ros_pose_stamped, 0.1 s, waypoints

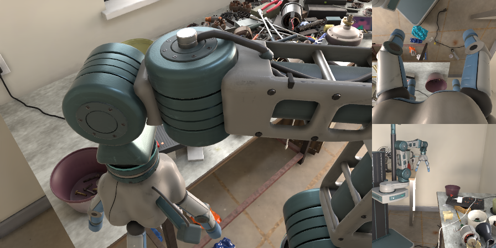R 107 418 301, 0 0 -100, 0 100 0, 160, tips 0 -93 158, 93 0 158, 0 93 158, -93 0 158. Camera -88 326 721, 70 10 -70, 9 -99 -6
pose: {position: {x: 0.1073, y: 0.4185, z: 0.3006}, orientation: {x: 0.000, y: 1.000, z: 0.000, w: 0.000}}
gripper: {position: 0.1604}
thumb: {thumb_x: 0.0000, thumb_y: -0.0933, thumb_z: 0.1576}
index: {index_x: 0.0931, index_y: 0.0000, index_z: 0.1576}
middle: {middle_x: 0.0000, middle_y: 0.0931, middle_z: 0.1576}
ring: {ring_x: -0.0931, ring_y: 0.0000, ring_z: 0.1576}

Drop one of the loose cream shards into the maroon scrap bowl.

pose: {position: {x: 0.1152, y: 0.4156, z: 0.2984}, orientation: {x: 0.000, y: 1.000, z: 0.000, w: 0.000}}
thumb: {thumb_x: 0.0000, thumb_y: -0.0913, thumb_z: 0.1586}
index: {index_x: 0.0891, index_y: 0.0000, index_z: 0.1586}
middle: {middle_x: 0.0000, middle_y: 0.0891, middle_z: 0.1586}
ring: {ring_x: -0.0891, ring_y: 0.0000, ring_z: 0.1586}
